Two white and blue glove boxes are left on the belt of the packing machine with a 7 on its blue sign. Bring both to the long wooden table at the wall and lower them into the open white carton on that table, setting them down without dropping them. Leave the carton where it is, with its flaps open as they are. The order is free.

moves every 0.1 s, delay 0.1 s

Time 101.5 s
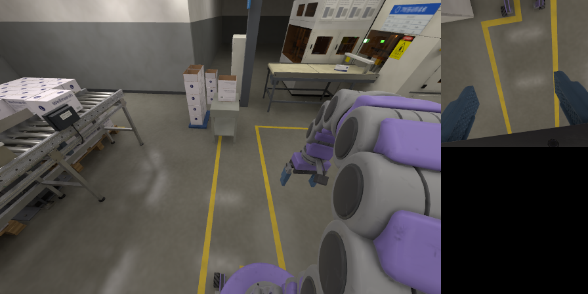C543 R571616327500600500400500504094e550528279 E503542

B575494466
B575494466
B574494466
B573495467
B571495468
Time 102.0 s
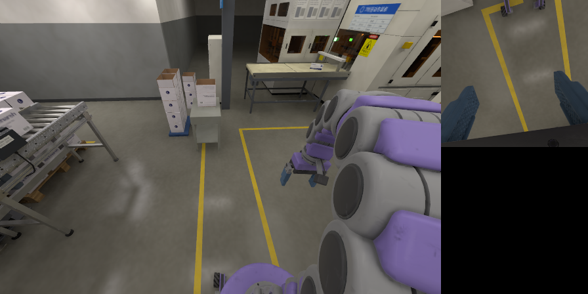C543 R571616327500600500400500504094e550528279 E503542

B569495468
B568495469
B566495470
B566495470
B564495471
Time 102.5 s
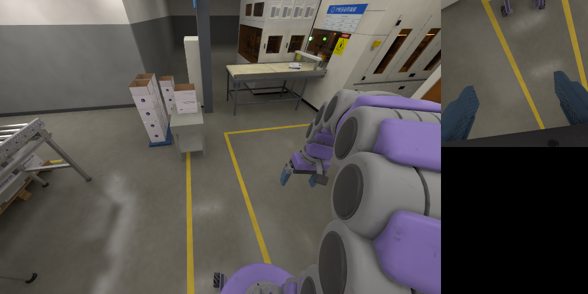C543 R571616327500600500400500504094e550528279 E503542

B561495472
B558496473
B555496475
B554496476
B551497477
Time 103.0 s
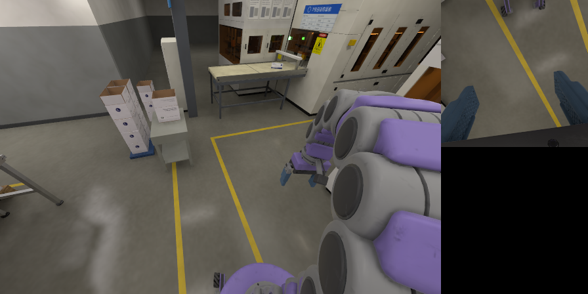C543 R571616327500600500400500504094e549528279 E503542

B548497478
B545497479
B542497481
B539498482
B536498483
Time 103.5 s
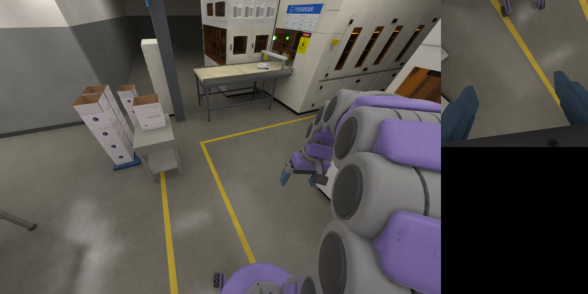C543 R571617327500600500400500504094e549528279 E503542

B533498485
B530498487
B526498488
B523499490
B519499491
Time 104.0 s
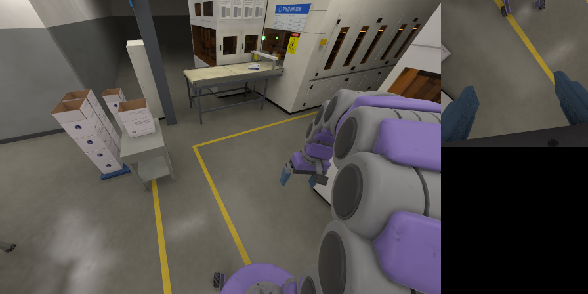C543 R570617327500600500400500504094e549528279 E503542

B516499493
B512499495
B509500496
B505500497
hold
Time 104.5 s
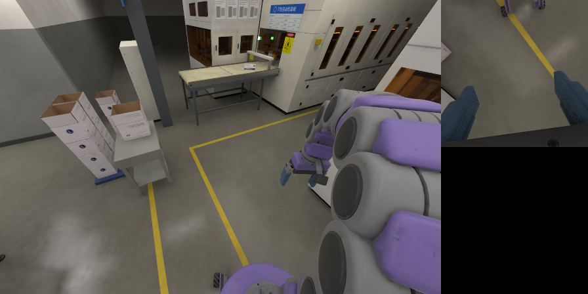C543 R570617327500600500400500504094e549528279 E503542

B502500500
B506500500
B509500500
B513500499
B517500499
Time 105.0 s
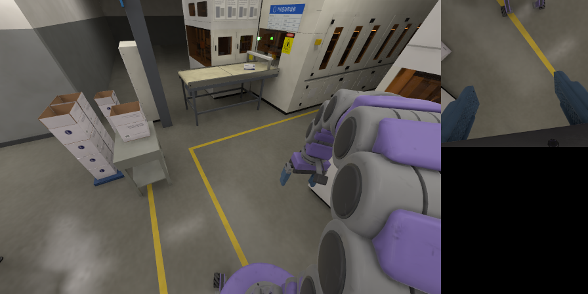C542 R571616328500600500400500504094e549528279 E503542

B520500499
B523500499
B527500498
B530500498
B533500498
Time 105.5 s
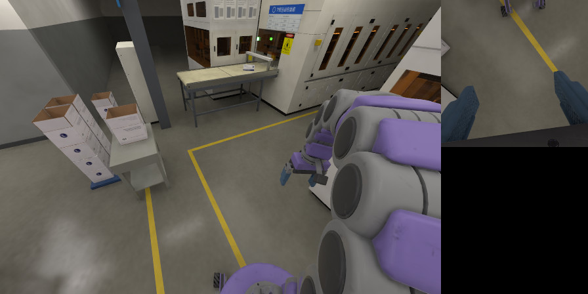C543 R571617328500600500400500504094e549528279 E503542

B537500498
B540500498
B543500498
B546499498
B549499497
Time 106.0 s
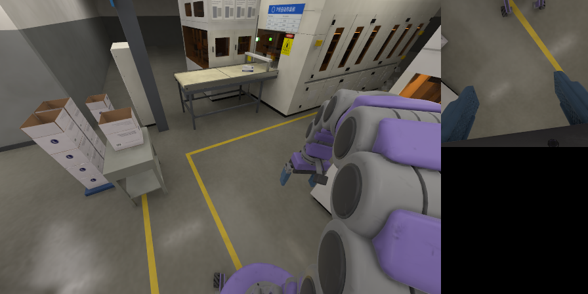C542 R571616328500600500400500504094e549528279 E503542

B551500497
B554500497
B557500497
B559500497
B561500497
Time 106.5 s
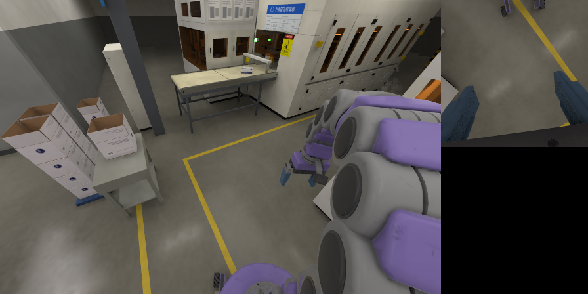C543 R571617328500600500400500504094e549528279 E503542

B563499496
B566499496
B567500496
B569500496
B570500496
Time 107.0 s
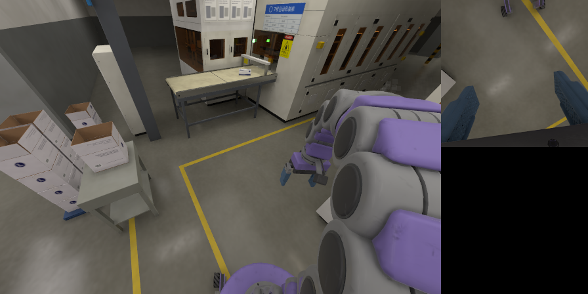C543 R571617328500600500400500504094e549528279 E503542

B572500496
B573500496
B574499496
B574499496
B575500496
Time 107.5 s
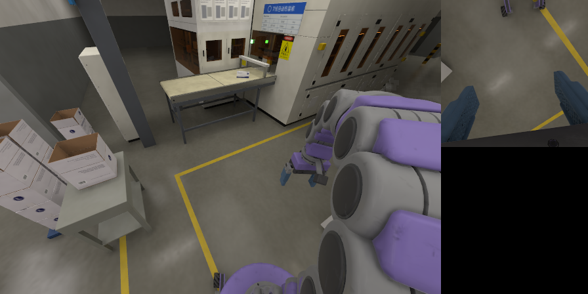C543 R571616327500600500400500504094e549528279 E503542

B576500496
B577499496
B577499496
B577500496
B577500496
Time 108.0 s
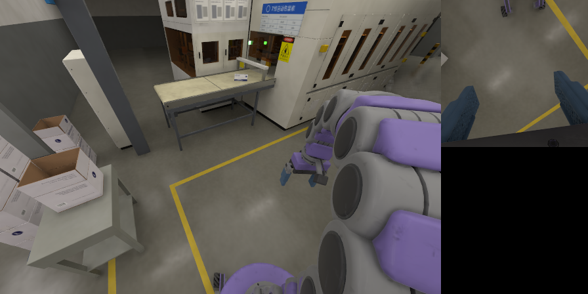C543 R570616328500600500400500504094e549528279 E503542

B576500496
B575499495
B575499495
B574500496
B574500496
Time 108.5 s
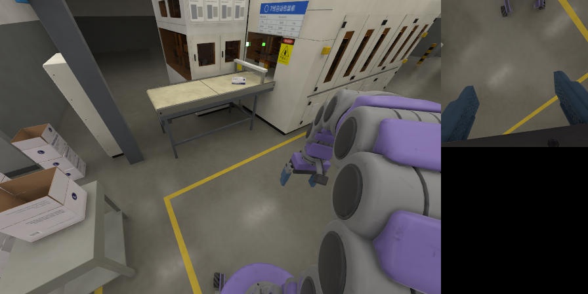C543 R570617327500600500400500504094e549528279 E503542

B573500496
B571500496
B569499496
B568499497
B566500497
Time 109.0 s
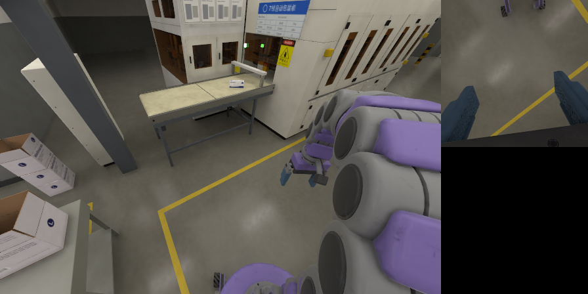C543 R571616327500600500400500504094e549528279 E503542

B564500496
B562500496
B561500497
B558500497
B555499497
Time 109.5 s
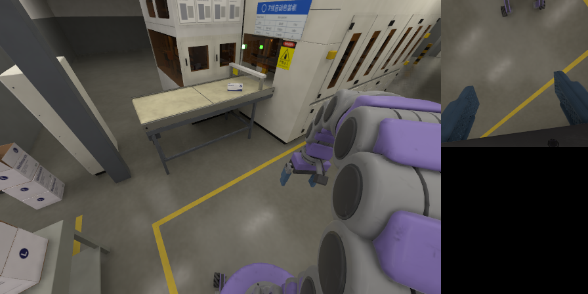C543 R571617327500600500400500504094e549528278 E503542

B553499497
B551500497
B547500497
B544500498
B542500498
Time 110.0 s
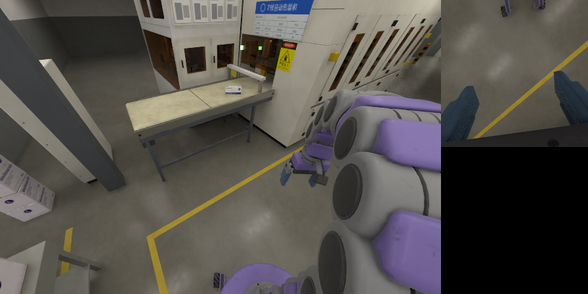C543 R571616327500600500400500504094e549528279 E503542

B539500498
B535500498
B532500498
B529500498
B526500499
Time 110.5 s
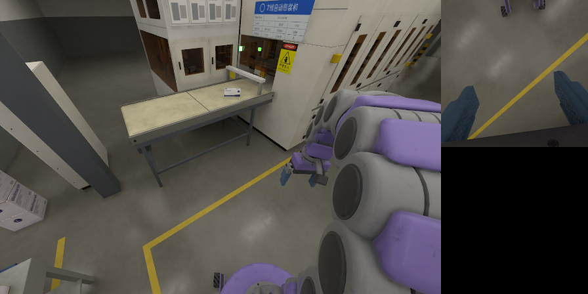C543 R571616327500600500400500504094e549528279 E503542

B522500499
B518500499
B515500499
B512500499
B508500499
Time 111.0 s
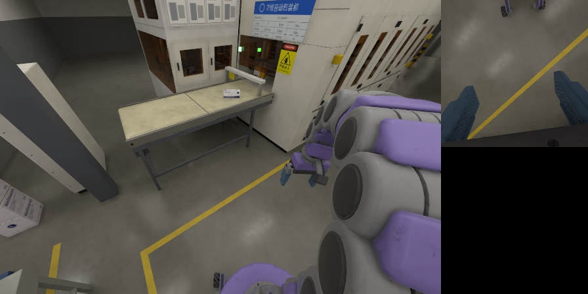C543 R571616327500600500400500504094e549528279 E503542

B504500500
hold
hold
hold
B501500500
B503499500
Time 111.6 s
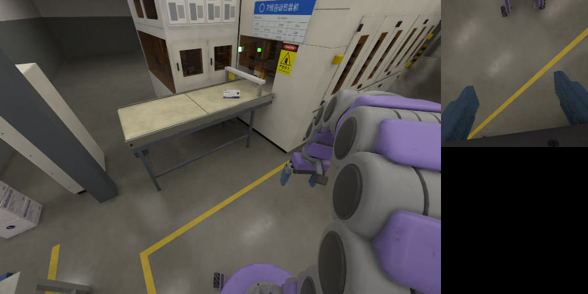C543 R571616327500600500400500504094e549528279 E503542

B506498501
B510497502
B513496502
B517494503
B521493503
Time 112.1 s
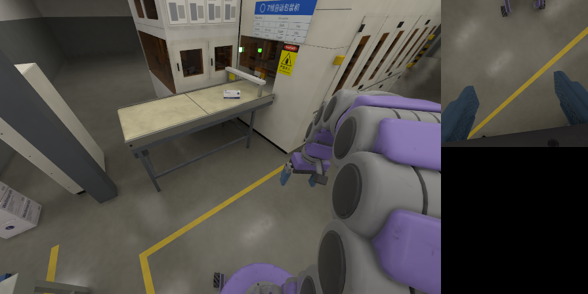C543 R571616328500600500400500504094e550528280 E503542

B524492504
B527492504
B531491505
B533490505
B536488506
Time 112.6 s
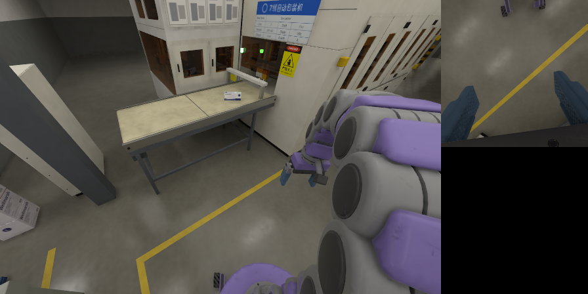C543 R571616328500600500400500504094e550528281 E503542

B540487506
B543487507
B546486507
B549485508
B551484508
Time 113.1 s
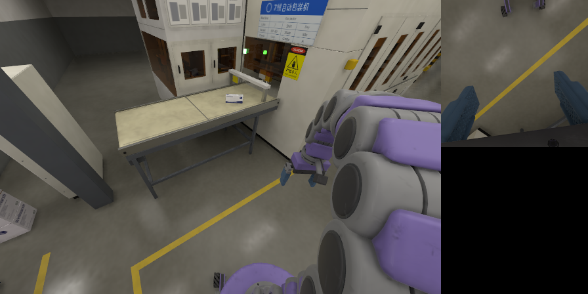C542 R571616328500600500400500504094e550528282 E503542

B553483508
B556483509
B559482509
B560481509
B562481510
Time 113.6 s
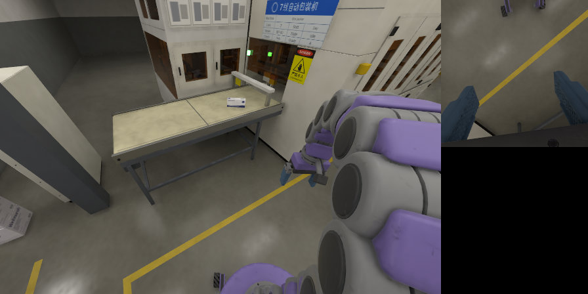C543 R571616328500600500400500504094e550528282 E503542

B564480510
B565480510
B568479511
B569479511
B570478511
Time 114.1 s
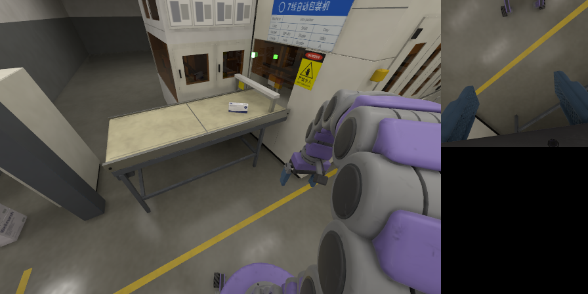C543 R571616328500600500400500504094e550528283 E503542

B571478511
B572478511
B572478511
B572478512
B574478512
